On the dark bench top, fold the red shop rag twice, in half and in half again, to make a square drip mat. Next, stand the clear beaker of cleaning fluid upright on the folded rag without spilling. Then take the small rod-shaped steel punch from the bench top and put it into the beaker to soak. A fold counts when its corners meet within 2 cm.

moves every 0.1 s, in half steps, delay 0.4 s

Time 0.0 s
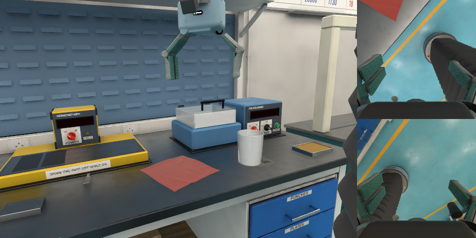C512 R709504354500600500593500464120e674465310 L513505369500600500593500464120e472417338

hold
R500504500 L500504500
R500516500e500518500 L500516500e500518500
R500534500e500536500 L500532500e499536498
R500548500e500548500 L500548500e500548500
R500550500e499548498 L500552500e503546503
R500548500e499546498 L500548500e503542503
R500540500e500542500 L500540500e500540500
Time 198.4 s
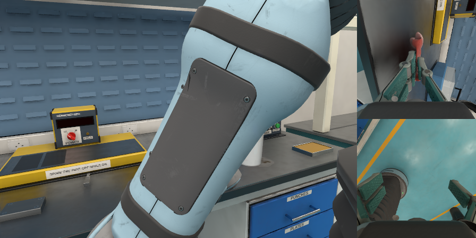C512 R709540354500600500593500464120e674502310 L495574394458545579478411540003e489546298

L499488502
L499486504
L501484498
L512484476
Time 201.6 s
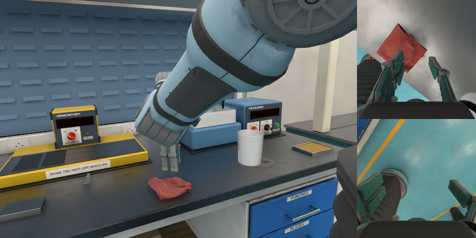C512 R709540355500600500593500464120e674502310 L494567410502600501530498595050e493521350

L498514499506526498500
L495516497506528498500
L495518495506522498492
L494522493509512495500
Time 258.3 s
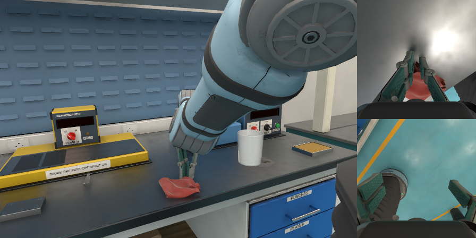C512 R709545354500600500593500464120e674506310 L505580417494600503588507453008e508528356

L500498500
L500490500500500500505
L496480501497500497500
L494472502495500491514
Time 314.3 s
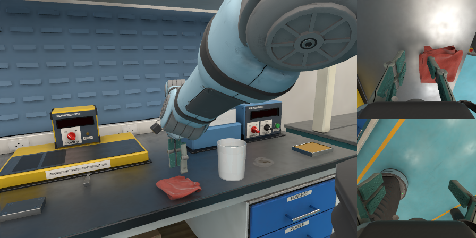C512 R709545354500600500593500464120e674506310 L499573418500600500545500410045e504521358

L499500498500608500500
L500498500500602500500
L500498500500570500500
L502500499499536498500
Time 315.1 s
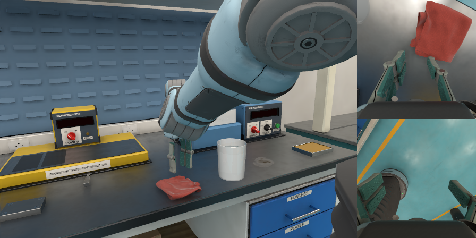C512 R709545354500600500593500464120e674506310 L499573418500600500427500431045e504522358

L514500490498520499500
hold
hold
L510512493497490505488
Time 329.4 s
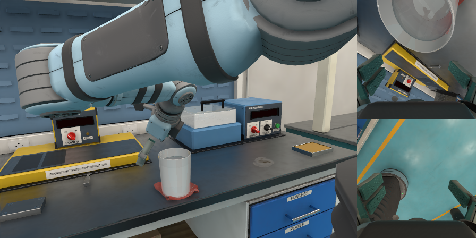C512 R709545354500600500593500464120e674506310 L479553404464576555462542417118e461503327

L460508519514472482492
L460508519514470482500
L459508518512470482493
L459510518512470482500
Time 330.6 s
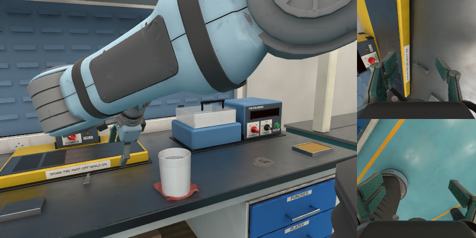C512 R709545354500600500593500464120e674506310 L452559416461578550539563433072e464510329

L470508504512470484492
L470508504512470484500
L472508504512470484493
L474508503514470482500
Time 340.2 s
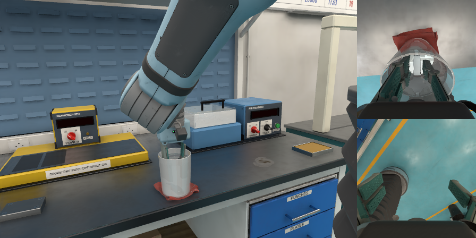C512 R709520354500600500593500464120e674481310 L496570399500600500595500531024e491512339

L500450500
L500442500
L500444500
L500442500
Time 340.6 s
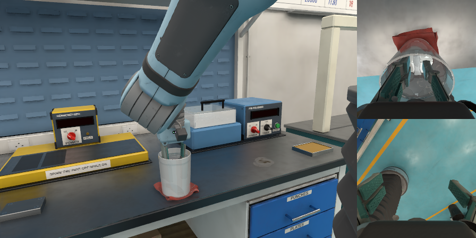C512 R709520354500600500593500464120e674481310 L496570399500600500595500531024e491512339

L500442500
L500444500
L500444500
L499444498
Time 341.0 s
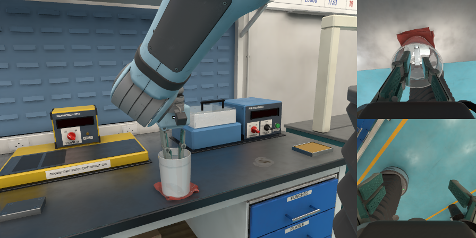C512 R709520354500600500593500464120e674481310 L496558399500600501595500531024e488508339

L499446498
L500466500
hold
hold
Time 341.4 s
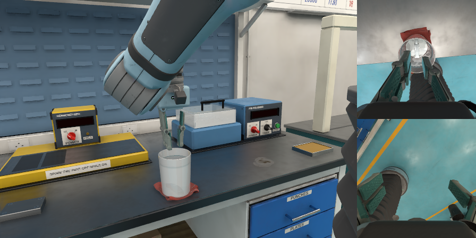C512 R709520354500600500593500464120e674481310 L496546399500600501595500531024e485504342

hold
hold
hold
hold
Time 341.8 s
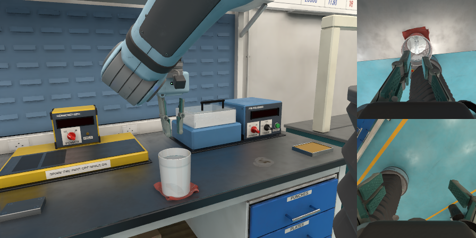C512 R709520354500600500593500464120e674481310 L496539399500600500595500531024e484501343

hold
hold
hold
hold
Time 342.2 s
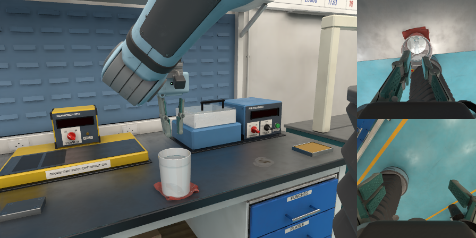C512 R709520354500600500593500464120e674481310 L496539399500600500595500531024e484501343

hold
L500464494514500504540
L503430487530500510540
L505418480536500511540
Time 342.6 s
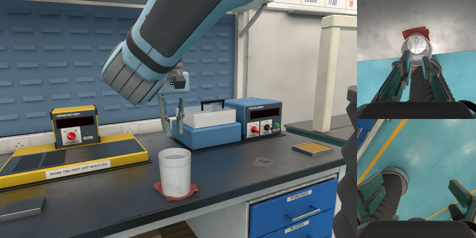C512 R709520354500600500593500464120e674481310 L496539399500600500595500531024e484501343

L507426479531500508540
L504454486517502501540
L503486495504502499540
L501500502498500499533
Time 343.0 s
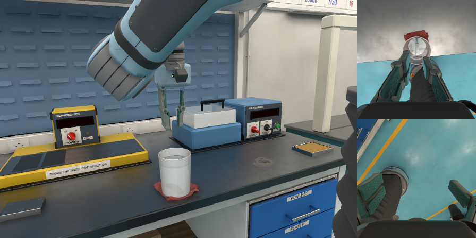C512 R709520355500600500593500464120e674481310 L496531398495599512595501531031e477497340

L501500504498500499500
L501500502
hold
hold
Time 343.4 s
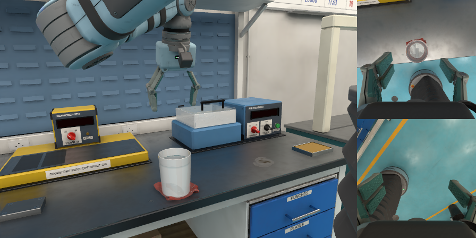C512 R709519354500600500593500464120e674481310 L497521395491596527595500531100e468487335

hold
hold
hold
hold
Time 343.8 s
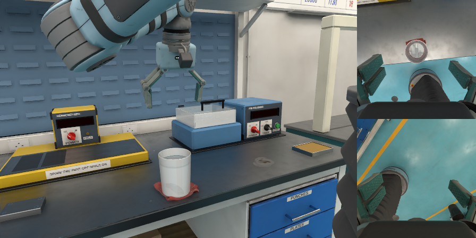C512 R709520355500600500593500464120e674481310 L497521395492596526595500531120e468487335

hold
hold
hold
hold
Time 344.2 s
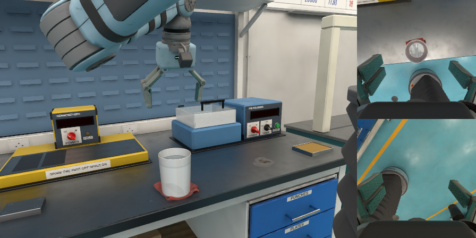C512 R709520354500600500593500464120e674481310 L497521395492596526595500531120e468487335

hold
hold
hold
hold
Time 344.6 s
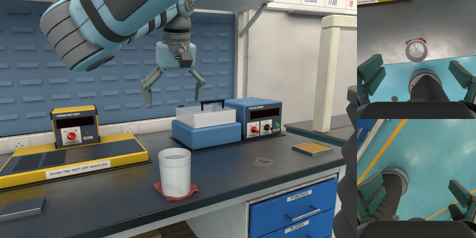C512 R709520354500600500593500464120e674481310 L497521395492596526595500531120e468487335

hold
hold
hold
hold
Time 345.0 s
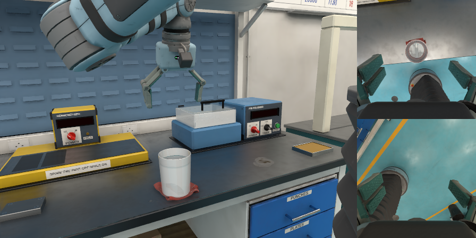C512 R709520354500600500593500464120e674481310 L497521395492596526595500531120e468487335

hold
hold
hold
hold
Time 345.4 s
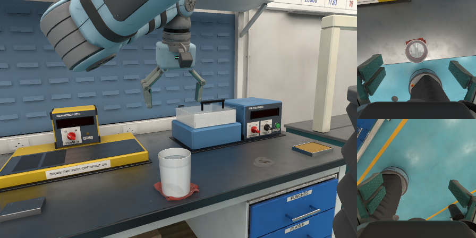C512 R709520354500600500593500464120e674481310 L497521395492596526595500531120e468487335

done
